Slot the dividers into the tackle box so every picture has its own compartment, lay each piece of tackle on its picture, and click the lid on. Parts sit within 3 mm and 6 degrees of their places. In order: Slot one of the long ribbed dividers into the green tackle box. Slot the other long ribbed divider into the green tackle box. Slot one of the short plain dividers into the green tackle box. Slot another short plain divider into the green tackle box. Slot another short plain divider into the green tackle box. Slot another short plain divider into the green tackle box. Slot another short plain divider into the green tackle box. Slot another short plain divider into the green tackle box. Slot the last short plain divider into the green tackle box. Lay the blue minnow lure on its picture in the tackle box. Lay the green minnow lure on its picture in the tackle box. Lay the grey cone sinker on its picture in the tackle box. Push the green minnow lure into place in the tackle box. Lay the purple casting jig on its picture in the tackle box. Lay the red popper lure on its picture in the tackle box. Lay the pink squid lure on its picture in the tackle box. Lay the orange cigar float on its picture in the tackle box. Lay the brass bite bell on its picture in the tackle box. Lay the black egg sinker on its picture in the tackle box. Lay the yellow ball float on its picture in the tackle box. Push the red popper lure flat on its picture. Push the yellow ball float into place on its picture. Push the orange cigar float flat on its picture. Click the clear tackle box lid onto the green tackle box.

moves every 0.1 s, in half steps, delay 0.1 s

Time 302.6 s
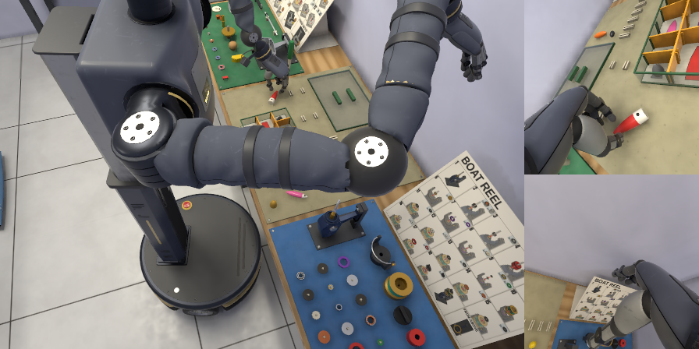C558 R592619385500600500600500500096t515488623i521606624m504606625r487607622l472604602e540598313 L521741490501600499407501536011t515471625i516435626m506456574r490460566l478461559e472623525

L499508498e506508498
L500504500
hold
hold
Lt500498500i500503500
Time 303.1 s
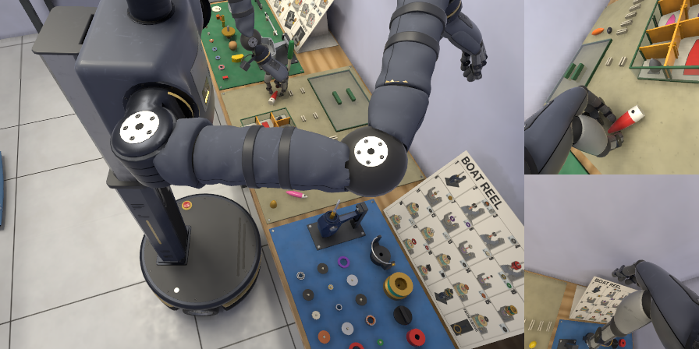C558 R592619385500600500600500500096t515488623i521606624m504606625r487607622l472604602e540598313 L521744490501600499407501536011t515471625i516435626m506456574r490460566l478461559e474625524

Lt500494500i500506500
hold
Lt500495500i501506500
Li501505500
Lt500496498i501505498m500500499l501500500
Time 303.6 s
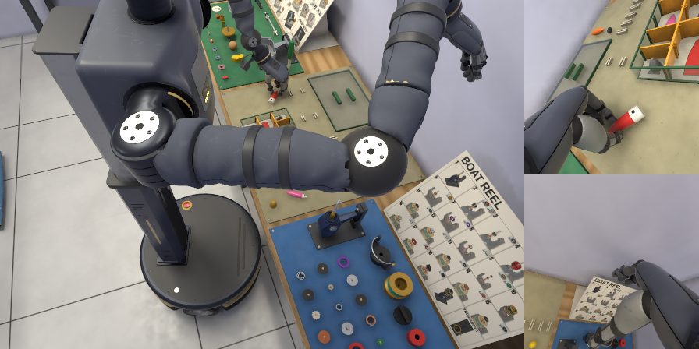C558 R592619385500600500600500500096t515488623i521606624m504606625r487607622l472604602e540598313 L521744490501600500407501536003t515467625i516441626m506456574r490460566l478461559e474625524

Lt501492498i501508497m500500497r500500497l501500498
Lt501492497
Lt501490498i501508498m500500497l501500497
Lm500500497r500500497
Li501509497m500500497l501500498
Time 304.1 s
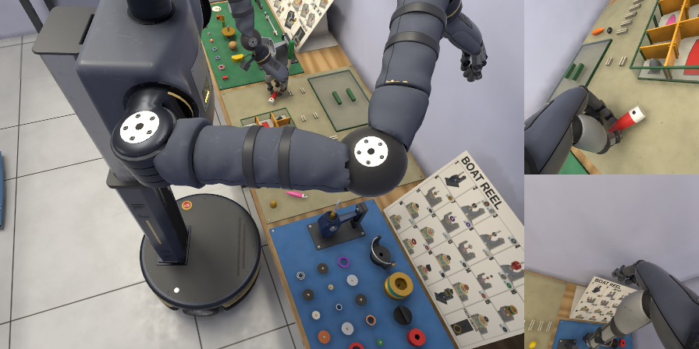C558 R592619385500600500600500500096t515488623i521606624m504606625r487607622l472604602e540598313 L521744490501600500407501536002t515466624i516442626m506456571r490460563l479461557e474625524

Lt501491497m500500497r500500497l500500498
Lm500500497r500500497l500500498
Lt501490497m500500497l500500498
Li502509497m500500497r500499497l500499498
Li502510497m500500497l500499498
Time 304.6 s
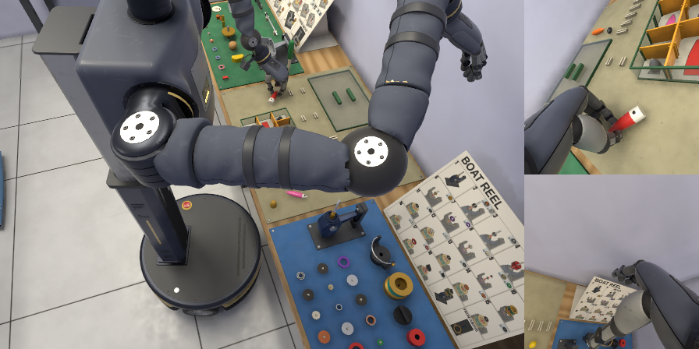C558 R592619385500600500600500500096t515488623i521606624m504606625r487607622l472604602e540598313 L521744490501600500407501536002t515466624i516442626m506456567r490460559l479460554e474625524

L500496500t501489497m500500497
L500492500m500499498r500499499l500499499
L500488500l500499499
L500486500i501511496r500499499
L500482500m500500499r500499499
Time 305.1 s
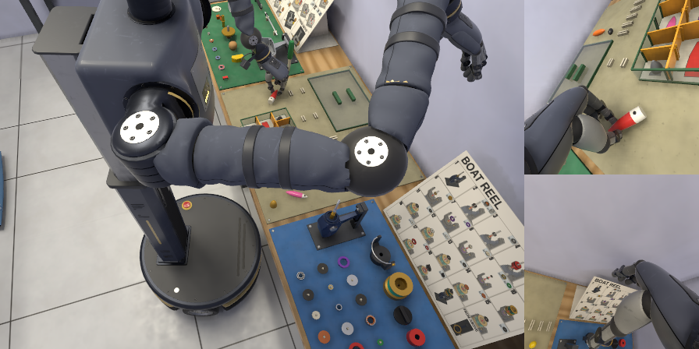C558 R592619385500600500600500500096t515488623i521606624m504606625r487607622l472604602e540598313 L521742490501600500407501536002t515466625i516442626m506455563r490459557l478459551e472624525

L500480500
L500486500
L499494498
hold
hold
L500482500
